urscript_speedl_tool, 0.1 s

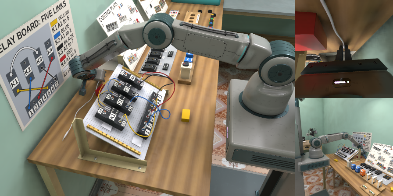R -231 692 984, 15 71 69, -98 0 22, 5. Base. Camera 708, -1 64 77, 100 1 0

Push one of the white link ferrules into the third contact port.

speedl(in_tool([-0.081, 0.000, -0.088, -0.06, 0.05, 0.06]), a=5)
rq_move(254)
set_base([0.000, 0.000, 0.00])
